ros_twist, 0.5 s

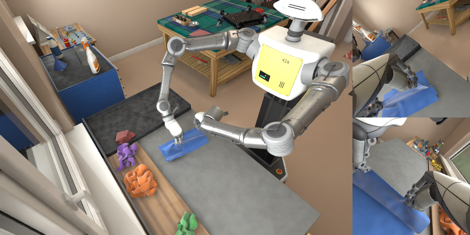R 632 -177 108, -1 2 -100, 8 100 2, 0, tips 17 41 134, 26 54 136, 6 52 135, -11 51 131. L 466 -163 123, 1 -2 -100, 8 100 -2, 0, tips 17 -42 135, 27 -56 136, 6 -56 136, -12 -52 131. Base. Camera 1027 448 1061, -37 -59 -72, -81 59 -7

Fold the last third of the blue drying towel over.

right_twist: {linear: {x: -0.001, y: -0.023, z: -0.011}, angular: {x: 0.08, y: -0.01, z: 0.00}}
right_gripper: {position: 0.000}
right_thumb: {thumb_x: 0.000, thumb_y: 0.000, thumb_z: 0.000}
right_index: {index_x: 0.000, index_y: 0.000, index_z: 0.000}
right_middle: {middle_x: 0.000, middle_y: 0.000, middle_z: 0.000}
right_ring: {ring_x: 0.000, ring_y: 0.000, ring_z: 0.000}
left_twist: {linear: {x: -0.001, y: -0.025, z: -0.014}, angular: {x: 0.07, y: 0.00, z: 0.00}}
left_gripper: {position: 0.000}
left_thumb: {thumb_x: 0.000, thumb_y: 0.000, thumb_z: 0.000}
left_index: {index_x: 0.000, index_y: 0.000, index_z: 0.000}
left_middle: {middle_x: 0.000, middle_y: 0.000, middle_z: 0.000}
left_ring: {ring_x: 0.000, ring_y: 0.000, ring_z: 0.000}
cmd_vel: {linear: {x: 0.000, y: 0.000}, angular: {z: 0.000}}
